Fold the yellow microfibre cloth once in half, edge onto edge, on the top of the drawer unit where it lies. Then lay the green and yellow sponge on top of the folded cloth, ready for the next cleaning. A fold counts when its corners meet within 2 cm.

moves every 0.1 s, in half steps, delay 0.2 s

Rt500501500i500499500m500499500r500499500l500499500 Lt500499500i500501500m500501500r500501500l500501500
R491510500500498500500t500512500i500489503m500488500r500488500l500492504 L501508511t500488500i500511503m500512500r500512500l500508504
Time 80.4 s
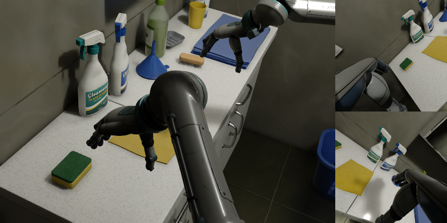C538 R552648499501600500417501556093t515490622i521603619m504605623r487605619l472601598e660601478 L494641395500600499583500444093t515510622i521397619m504395623r487394619l472398598e541620302

R479524502498496501500 L504520530502498499500
R460544505496494502500t500511500m500489500r500489500 L504536552502494499500t500489500m500512500r500511500
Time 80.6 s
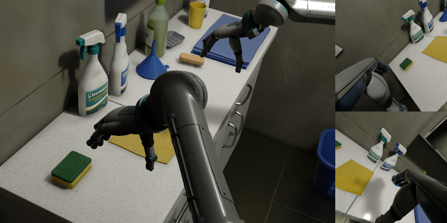C538 R552648499501600500417501556093t515491622i521603619m504604623r487605620l472601599e660601478 L494641395500600500583500444093t515509622i521397619m504396623r487395619l472399599e541620302

R445560506496492504500t500511500i500492502m500489500r500490499l501495502 L503548572504494498500t500488500i500508502m500511500r500510500l500505502
R434572506496490504500t500505500i500490501m500499500r500491500l501492503 L505556585504494498500t500495500i500510501m500501500r500509500l501508503
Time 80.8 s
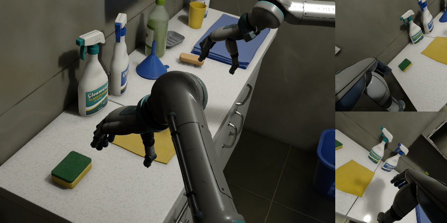C538 R549651499500600499416501554079t515500622i521594622m504595623r488595620l472595602e658602479 L495644399500600500583500445079t515500622i521406622m504405623r487405620l472405602e540619304

R432574507496490504500t501520499i499482501m500496500 L506558587504492500500t501480499i499518501m500504500
R431574506494488505500t500501500i500496500m500496500l500497501 L507558586506492499500t500500499i500504500m500504500l500503501
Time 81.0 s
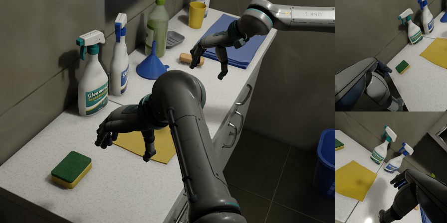C538 R542658500499600497414501551069t515506622i521590623m504589623r488589620l472592603e653605481 L496650408501600501585500447068t515494622i521410623m504411623r488410620l472408603e538617308

R432574503495488507500t500499500m500495500l500499500 L508560588506492499500t500501500m500505500l500501500
R435574504496490506500t500495500m500496500l500499500 L506560587506492499500t499505500l500501500
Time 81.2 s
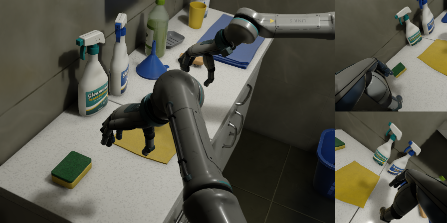C538 R535666500498600495412501548056t515514622i521580623m504589623r488585620l473587605e646609482 L496656418501600502586500450055t515486622i521420623m504411623r488415620l473413605e536614315

R438574502496490504500t501511498i500494500m500497499 L507558586506492499500m500501500l500499500
R445570498496492504500t502529494i499484499m500492499 L508558588506492499500t501486498i500508500m500506499l500501501
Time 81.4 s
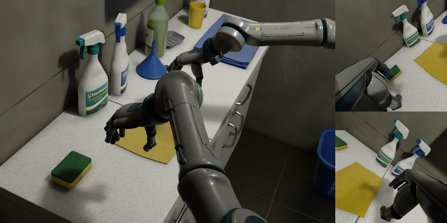C538 R527675501497600493410500544059t515510622i521583623m504585623r488585620l472587605e639614483 L497663427502600504588500452059t515490622i521417623m504415623r488415620l472413605e534613324

R457560495t500499500i500501500m500499500l500497501 L507560589506492499500t500499500i499500500m500501500l500503501
R468550494m500502500l500498501 L506562587504492500500i500499500l500502501
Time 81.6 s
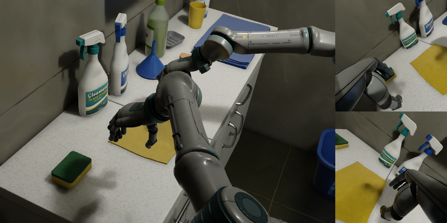C538 R521683501496600491408500540051t516516622i521580623m504584623r488585620l472586605e632620483 L498669436503600506589500455058t515489622i521416623m504415623r488415620l472413605e532613333

R476540492 L505560580504494500500
R487526496m500502500l500501500 L500558567505496502500
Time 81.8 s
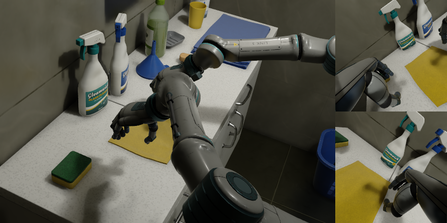C538 R517689500496599490408500539040t516524621i521577623m504581623r488585620l472585605e627625483 L499676446503600507591500458050t515484621i521419623m504418623r488415620l473415605e531614342

R495510498 L496558554
L495550538503498501500e497534542
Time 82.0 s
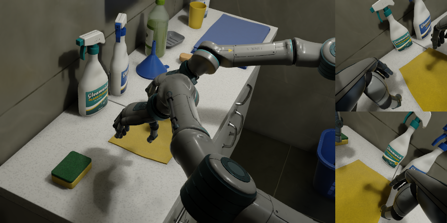C538 R514693499495599490408500540056t515513622i521583623m504584623r488585620l472584606e624628482 L500683455504600509591500459056t515488622i521417623m504417623r488415620l472415605e530617352

Rl500501500 L494540528e497530530
L495526516e498520519
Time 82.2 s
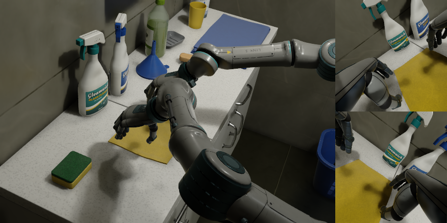C538 R514694499495599491408499540057t515512622i521584623m504584623r488585620l472585606e623628482 L499689460503600509592501460057t515488622i521416623m504416623r488415620l472415605e530620359

L496512506
R500500500
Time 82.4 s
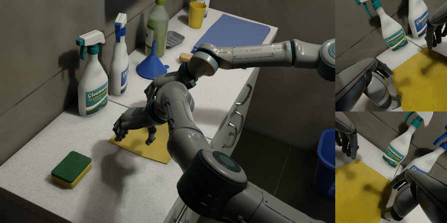C538 R514694499495599491408499540057t515512622i521584623m504584623r488585620l472585605e623628482 L499693463503599510592501460057t515488622i521416623m504416623r488415620l472415605e530623362

hold
hold
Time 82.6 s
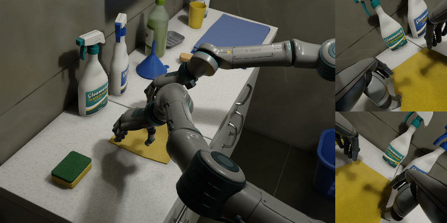C538 R514694499495599491408499540057t515512622i521584623m504584623r488585620l472585605e623628482 L498694463503599510592501460057t515488622i521416623m504416623r488415620l472415605e530625363

R501510497 L504506500
R502524495 L512518501
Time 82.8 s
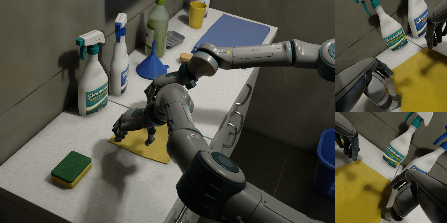C538 R514694499495599491408499540057t515512622i521584623m504584623r488585620l472585605e623628482 L498694463503599510592501460057t515488622i521416623m504416623r488415620l472415605e530625363

R502532495 L513526503
R500528496 L508524503
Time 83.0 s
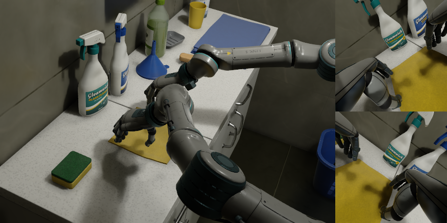C538 R514695499495599491408499540057t515512622i521584623m504584623r488585620l472585605e623629482 L499695463503599510592501460057t515488622i521416623m504416623r488415620l472415605e530625363

R501524497 L504522500
R502520499 L502518499
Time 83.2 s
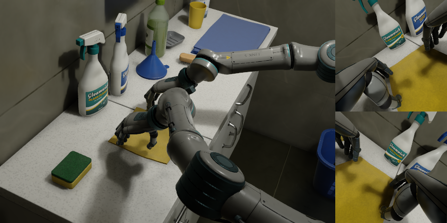C538 R514698498495599491408499540057t515512622i521584623m504584623r488585620l472585605e623630482 L500697463503599510592501460057t515488622i521416623m504416623r488415620l472415605e530626364

R500518500 L502518499
R500518500 L500516500
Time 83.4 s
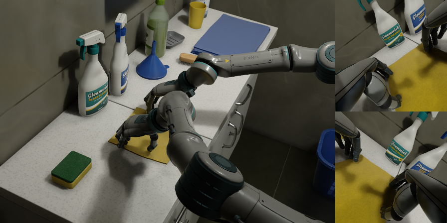C538 R514701498495599491408499540057t515512622i521584623m504584623r488585620l472585605e623631482 L501700463503599510592501460057t515488622i521416623m504416623r488415620l472415605e530626364

R500518500 L500514500
Lt500501500
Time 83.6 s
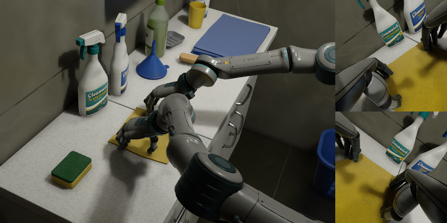C538 R514702498495599491408499540057t515511622i521584623m504584623r488585620l472585605e623632482 L501701463503599510592501460057t515488622i521416623m504416623r488415620l472415605e530627364

hold
Lt500502500
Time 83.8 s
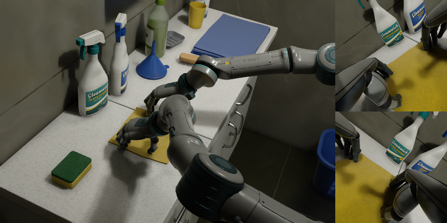C538 R515702498494599491408499540057t515512622i521584623m504584623r488585620l472585605e622632482 L501701463503599511592502460056t515487622i521416623m504416623r488415620l472415605e529628365

Ri500499500r500499500l500499500 Li500501500m500501500r500501500l500501500
R498514501t500504500i500495500m500495500r500496500l500496501 L498508501t500497500i500505500m500505500r500505500l500505501
R498508501 L498506501l500504501
R498506501i500495500r500496500l500499500 L498504501i500505500m500505500r500505500l500501500
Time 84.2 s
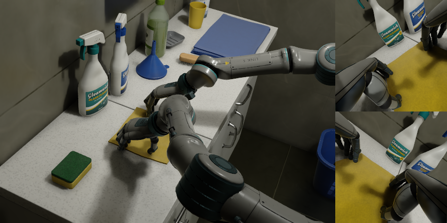C538 R515702498495599491408499540057t515512622i521583623m504584623r488584620l472585606e622632482 L501702463503599511592502460056t515488621i521417623m504416623r488415620l473415606e529628365

Ri500495500m500496500r500495500l500498500 Lt500497500i500505500m500505500r500505500l500501500
Rt500503500i500495500m500496500r500495500 Li500505500m500505500r500505500
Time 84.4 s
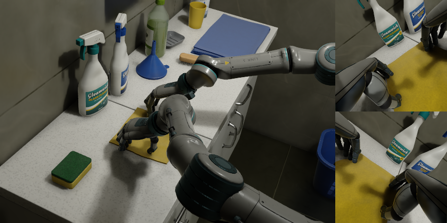C538 R514702498495599491408499540052t515514622i521580623m504581623r488581620l472582606e622632482 L501701463503599511592502460052t515486622i521421623m504419623r488419620l473419606e530628365

Rt500498500i500495500m500496500r500495500l500501500 Lt500502500i500505500m500505500r500505500l500499500
R501506502i500495500m500496500r500494500l500491502 Li500505500m500505500r500506500l500510502
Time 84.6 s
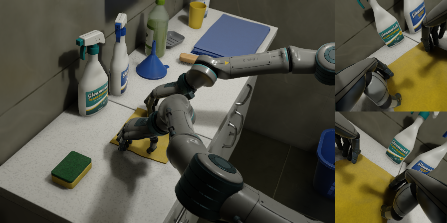C538 R514702498495599491408499540049t515515622i521577623m504580623r488579620l472582606e622632482 L501701463503599511592502460048t515485622i521423623m504421623r488422620l473418606e530627364

Ri500495500m500496500r500494500l500485502 Li500505500m500505500r500506500l500515502
Ri500495500m500496500r500494500l500498500 Li500505500m500505500r500506500l500502501
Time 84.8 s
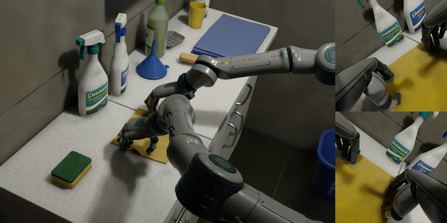C538 R514702498495599491408499540046t516515622i521574623m504578622r488576620l472582606e622632482 L501701463503599511592502460045t515485622i521426623m504424623r488425620l473418606e530627364

Ri500494500m500496500r500494500l501495500 Lt500502501i500505500m500505500r500506500l500504500
Ri500494500m500496501r500494500l501498500 Li500505500m500505500r500506500
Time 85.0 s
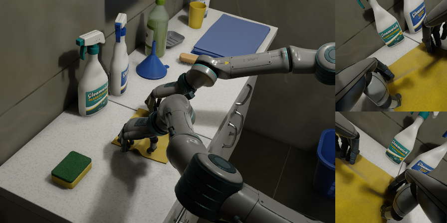C538 R514702498495599491408499540044t516514622i521571623m504576622r488572620l472571608e623632482 L501701463503599511592502460043t515487621i521429623m504427623r488429620l472429608e530627364

Ri500494500m500496501r500494500l500493500 Li500505500m500505500r500506500
Ri500494499m500496500r500494500l500495500 Lt500501500i500505500m500505500r500506500l500505500
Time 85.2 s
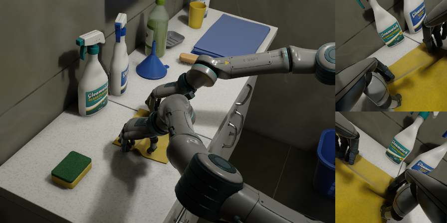C538 R514702498495599491408499540042t516514622i521568623m504573622r488568620l472573608e623632482 L501701463503599511592502460041t515487622i521432623m504430623r488433620l472427608e530627364

Rt499498500i500494499m500495500r500494500 Li500506499m500505500r500506500l500505500
Rm500494500r500494500l500495500 Li500505499m500505500r500506500l500505500
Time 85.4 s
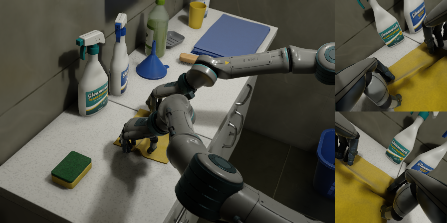C538 R514702498494599491408499540039t516513622i521564623m504572623r488564620l472568608e623632482 L501701463503599511592502460038t515487622i521435623m504433623r488436620l472430608e530627364

Rr500494500 Li500504499m500505500r500506500l500505500
Rt500498500i500497499m500495500r500494500l500495500 Li500501500m500505500r500506500l500505500
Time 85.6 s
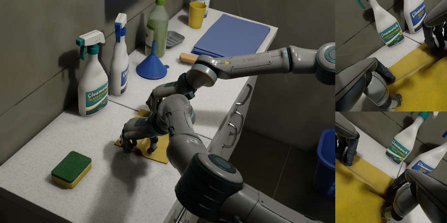C538 R514702498494599491408498540037t516513622i521560622m504569623r488561620l472566608e623632482 L501701463503599511592502460035t515488622i521439622m504436623r488440620l472434608e530627364

Ri500496499m500495500r500494500l500495500 Lm500505500r500506500l500505500
Rm500495500r500494500 Lm500504500r500506500l500506500
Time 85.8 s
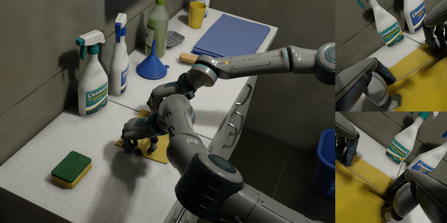C538 R514702498494599491408498540035t515512622i521559622m504566623r488557620l472563608e623632482 L501701463503599511592502460033t515488622i521441622m504439623r488444620l472436608e530627364

Rt500498500i500502500m500495500r500494500l500495500 Li500503499m500504500r500506500l500506499
Rt500498501i500503501m500495500r500495499l500494499 Li500504499m500504500l500506499
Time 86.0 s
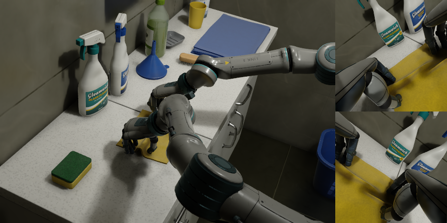C538 R514702498494599491408498540033t515512621i521556621m504563623r488553620l472560608e623632482 L501701463503599511592502460031t515488622i521441622m504442623r488447620l472439608e530627364

Rt500497501 Lm499504500
Rm500496500l500495499 Li500498500m499504500l500501500
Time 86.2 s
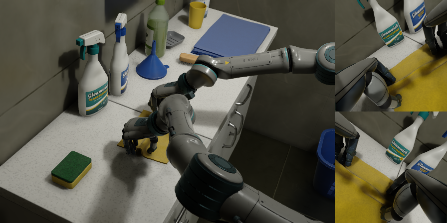C538 R514702498494599491408499540032t515511621i521557621m504560623r488550620l472557608e623632482 L501701463503599511592502460029t515488622i521442622m505444622r487451620l473444607e530627364

Ri500499500m500496501l500496499 Li500497501m500504501
Ri500496499m500496500 Lm500504501l500501500
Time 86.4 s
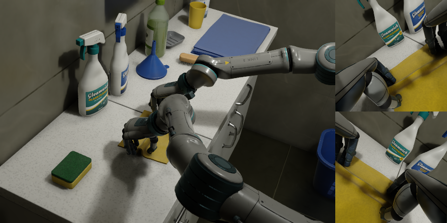C538 R514702498495599491408499540033t516510622i521559622m504557622r488548619l472554607e623632482 L501701463503599511592502460027t515488622i521444621m504447622r488452620l472446607e530627364

Rm500496500 Lm500504500l500504499
Ri500496499m500495500 Li500501500
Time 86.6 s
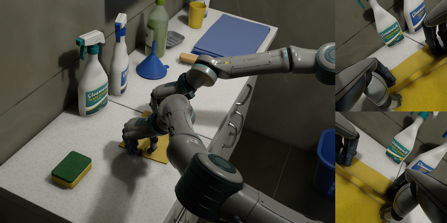C538 R514702498495599491408499540032t516509622i521559622m504554623r488547619l472551606e623632482 L501701463503599511592502460027t515488622i521442622m504450623r488452620l473446607e530627364

Ri500497499 Li500504499m500501500l500503499
Rm500496501 Li500505499
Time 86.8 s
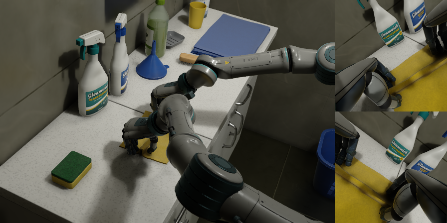C538 R514702498495599491408499540029t516509622i521556621m504552622r488547619l472550606e623632482 L501701463503599511592502460026t515488622i521441622m504452623r488452620l472448607e530627364

Ri500497499
Ri500499500 Li500503499
